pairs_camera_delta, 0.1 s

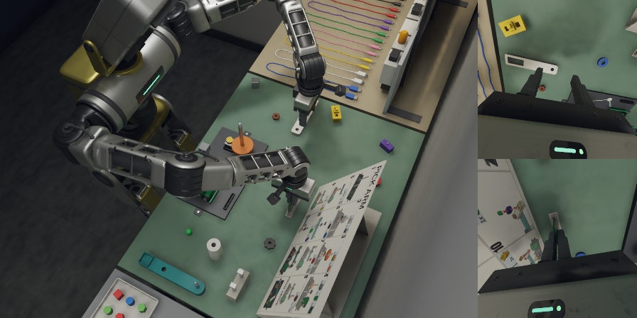R 153 116 1304, 7 53 85, -88 -37 30, 5. L 206 -133 1373, 7 52 85, -47 77 -43, 56. Base. Camera 1231, -7 -53 -85

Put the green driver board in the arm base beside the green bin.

R: position x=-41 y=-10 z=-10 rotation rx=+0.0 ry=-0.2 rz=+0.1 grip=-5 | L: position x=+0 y=+0 z=+0
